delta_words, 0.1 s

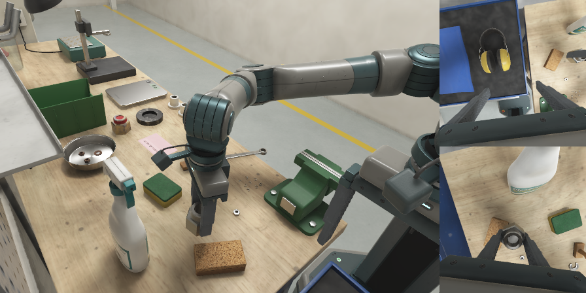R 0 505 397, -1 100 0, -34 0 94, 55. L 231 345 199, 0 100 0, -64 0 76, 128. Camera 597, 5 61 79, 100 -8 0

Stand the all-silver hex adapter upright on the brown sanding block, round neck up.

R right 38 down 3 near 36 tipaway 0 close 10 L right 0 tipaway 0
